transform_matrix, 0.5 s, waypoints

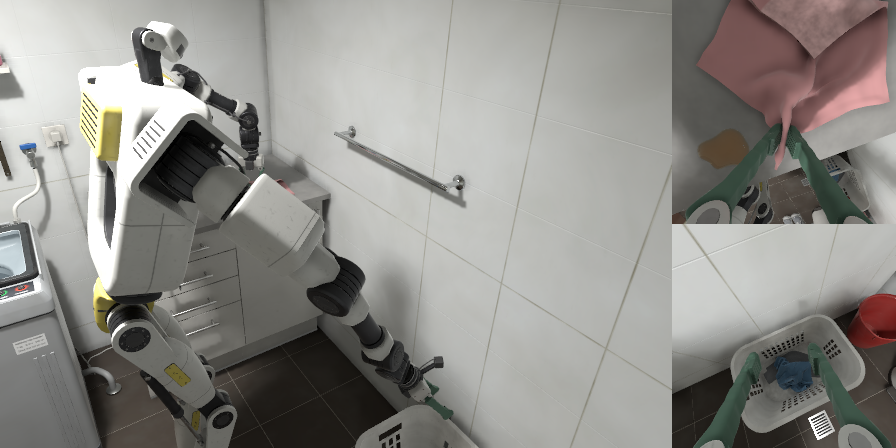R 589 -527 644, 62 -18 -77, -29 -96 0, 74. L 527 575 897, 0 0 -100, 82 -57 0, 5. Camera -217 -1198 1776, 48 73 -48, 84 -54 1
right matrix: 0.733 -0.289 0.616 0.589 -0.223 -0.957 -0.183 -0.527 0.642 -0.003 -0.766 0.644; gripper: 0.074
left matrix: 0.568 0.823 -0.002 0.527 0.823 -0.568 -0.001 0.575 -0.002 -0.001 -1.000 0.897; gripper: 0.005

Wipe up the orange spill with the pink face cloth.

right matrix: 0.734 -0.289 0.615 0.588 -0.223 -0.957 -0.183 -0.527 0.642 -0.003 -0.767 0.643
left matrix: 0.781 0.625 0.026 0.498 0.625 -0.781 0.009 0.596 0.026 0.009 -1.000 0.881; gripper: 0.000
